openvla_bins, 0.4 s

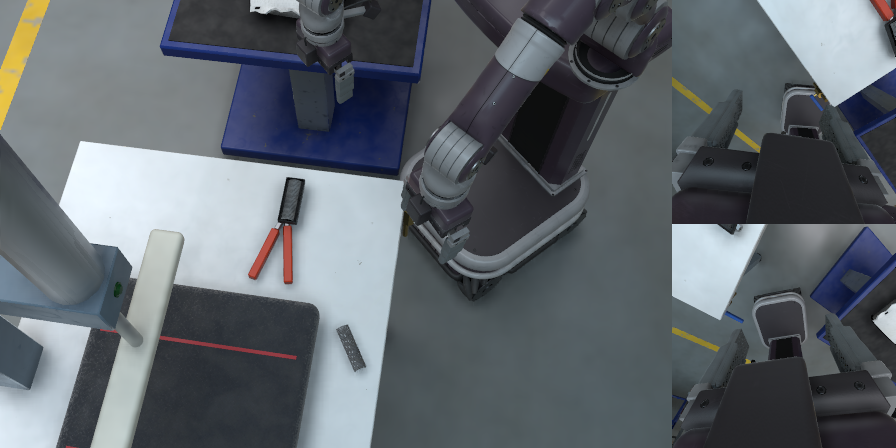R -16 -263 1419, 4 41 91, -58 -73 36, 94. L 143 6 1234, -5 44 90, -52 -78 35, 94. Camera 1375, -4 -41 -91

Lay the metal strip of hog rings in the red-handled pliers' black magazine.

128 128 128 128 128 128 255 86 182 148 120 119 146 255
